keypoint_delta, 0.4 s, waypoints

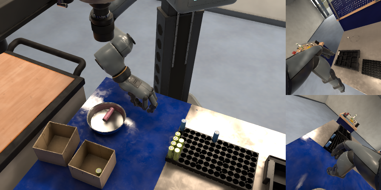R 5 717 654, 5 100 -3, 91 -6 -41, 40, tips 17 19 123, 26 75 124, 6 75 125, -13 40 67. L 446 362 581, 0 100 0, -35 0 94, 96, tips 17 13 122, 29 -106 123, 6 -107 125, -18 -107 121. Camera 841, 1 71 70, 100 -1 0

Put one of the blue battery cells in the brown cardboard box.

R641511480513504495520493491t500499500i500500500m500500500r500500500 L500500500
